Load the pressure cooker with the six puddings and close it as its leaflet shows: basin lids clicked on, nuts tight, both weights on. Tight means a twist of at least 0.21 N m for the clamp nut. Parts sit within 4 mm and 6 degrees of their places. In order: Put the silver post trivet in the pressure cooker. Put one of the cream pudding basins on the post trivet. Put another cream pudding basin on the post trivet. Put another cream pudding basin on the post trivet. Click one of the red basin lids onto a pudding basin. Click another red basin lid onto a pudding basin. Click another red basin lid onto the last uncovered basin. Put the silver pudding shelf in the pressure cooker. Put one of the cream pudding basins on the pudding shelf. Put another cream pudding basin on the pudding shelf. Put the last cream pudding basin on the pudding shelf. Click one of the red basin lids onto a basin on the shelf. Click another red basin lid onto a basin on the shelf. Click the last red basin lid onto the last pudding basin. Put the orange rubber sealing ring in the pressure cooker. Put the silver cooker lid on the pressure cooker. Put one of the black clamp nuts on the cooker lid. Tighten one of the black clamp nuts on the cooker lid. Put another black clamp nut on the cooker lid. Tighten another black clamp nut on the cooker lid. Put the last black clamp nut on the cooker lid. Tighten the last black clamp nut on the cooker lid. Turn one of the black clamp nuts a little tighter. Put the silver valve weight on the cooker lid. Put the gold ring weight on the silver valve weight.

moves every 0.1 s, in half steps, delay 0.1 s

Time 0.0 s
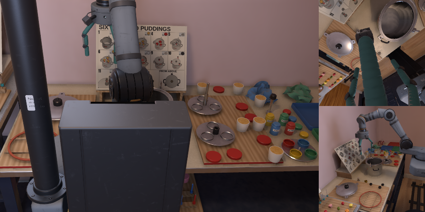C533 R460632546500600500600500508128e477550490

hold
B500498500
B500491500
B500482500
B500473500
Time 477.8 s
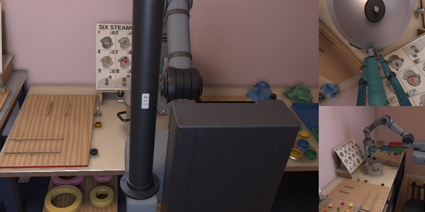C533 R516668565500600501403500474043e519566513

R500500500500448500500
R500500500500440500500
R500500500500440500500
R500500500500440500500
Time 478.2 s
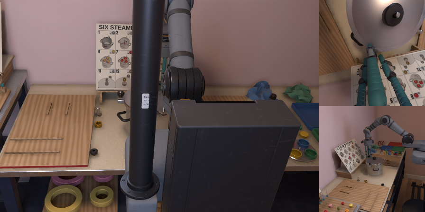C533 R516668565500600501421500439043e520566513

R500500500500440500500
R500500500500440500500
R500500500500440500500
R500500500502440501500
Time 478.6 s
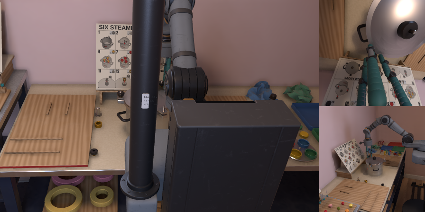C533 R516668565500600501457501410043e521565513

R500500500502440501500
R500500500500440500500
R502500501498440499500
R500500500500440500500
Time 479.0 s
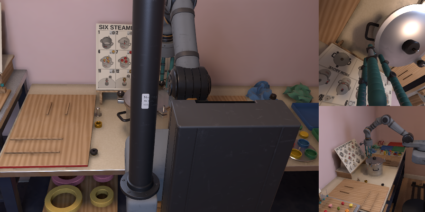C533 R516668565500600501502501400043e522565513

R500500500500442500500
R500500500499440502500
R500500500499440502500
R500500500500440500500
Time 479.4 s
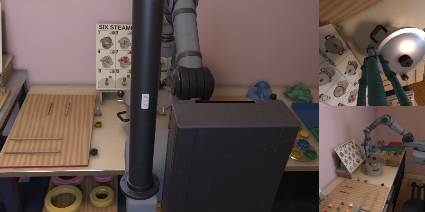C533 R516668565499600501547501412043e523565514

R503502499500440500500
R501500498500440500500
R500500500500440500500
R500500500500440500500
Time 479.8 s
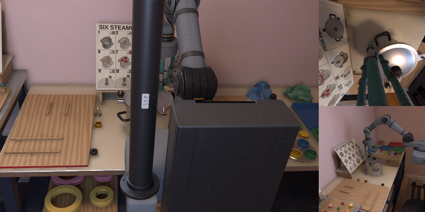C533 R516668565499600500582501442043e524565514

R500500500500440500500
R500500500500440500500
R500500500500440500500
R500500500500442500500
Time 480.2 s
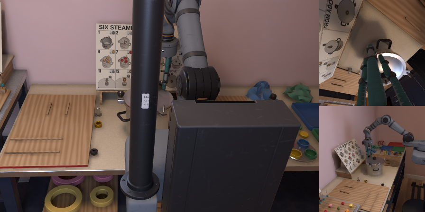C533 R516668565499600500599501485043e525565514

R500500500500442500500
R500500500500450500500
R499500502500472500500
hold
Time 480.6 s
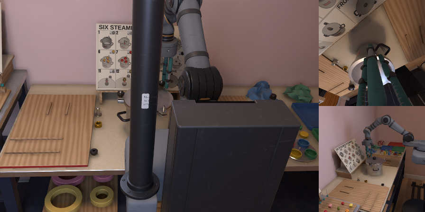C533 R516668565500600500597500524043e526566514

hold
hold
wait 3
R500500500499500502460
R500500500499500502460
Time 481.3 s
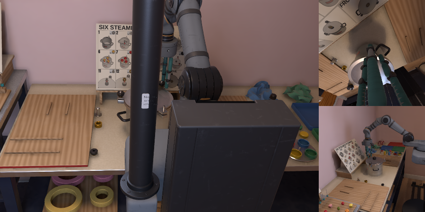C533 R515668565499600500597501525043e526566514

R501500498500500500460
R501500498500500500461
hold
R500500500
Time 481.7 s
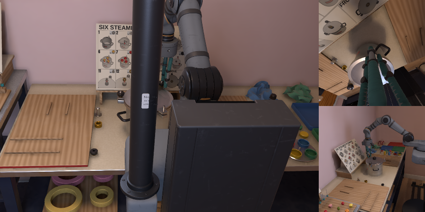C533 R516668565499600500597501525028e526566514

hold
hold
hold
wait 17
R500500500500512500500
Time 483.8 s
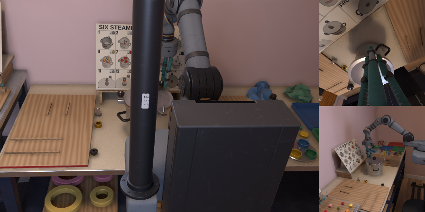C533 R516668565499600500597501525027e526566514

R500500500500544500500
R500500500500568500500
R500500500500576500500
R500500500500578500500
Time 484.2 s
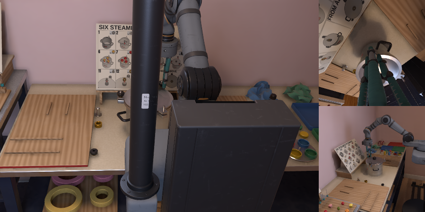C533 R516668565499600500599501489027e526566514

R500500500500578500500
R500500500500578500500
R500500500500578500500
R500500500500578500500
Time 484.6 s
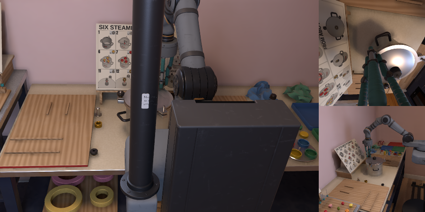C533 R516668565499600501575501434027e524565514

R500500500500578500500
R500500500499576502500
R500500500499576502500
R500500500499578502500
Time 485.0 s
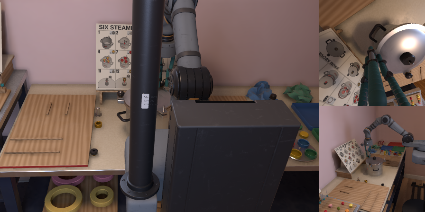C533 R516668565499600501526501403027e523565514

R500498500499578502500
R500498500499578502500
R500498500500578500500
R500498500500578500500
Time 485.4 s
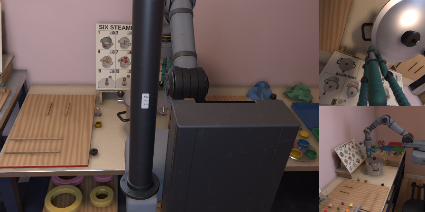C533 R516668565500600501466501406027e521565513

R500498500499578502500
R500498500499576502500
R500498500500576500500
R500498500500578500500
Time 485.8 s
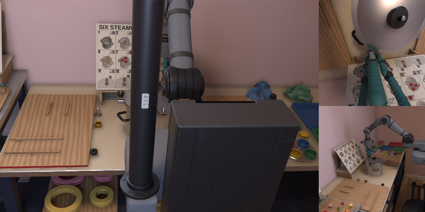C533 R516668565500600501419501441027e519566513

R500498500500566500500
R500498500500534500500
hold
hold
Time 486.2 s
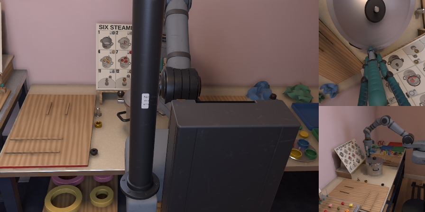C533 R516668565500600501403501475027e518566513

R500500500500500500515
hold
hold
hold
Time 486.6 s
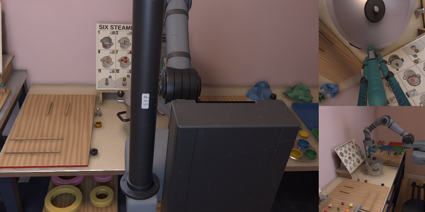C533 R516668565500600501403501475035e518566513

hold
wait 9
R500500500
hold
R500498500
